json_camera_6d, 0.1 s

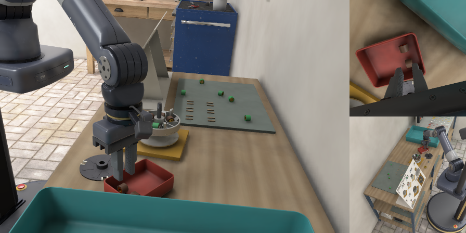R -103 111 638, -6 90 44, -67 29 -69, 20. Base. Camera 445, 7 -90 -44
{"arm": {"position": [-0.103, 0.111, 0.638], "rotation": [0.743, 0.334, -0.580, -0.666, 0.290, -0.687], "gripper": 0.020}, "base": [0.000, 0.000, 0.000]}

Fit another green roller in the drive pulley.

{"arm": {"position": [-0.084, 0.081, 0.648], "rotation": [0.716, 0.347, -0.606, -0.696, 0.276, -0.663], "gripper": 0.026}, "base": [0.000, 0.000, 0.000]}
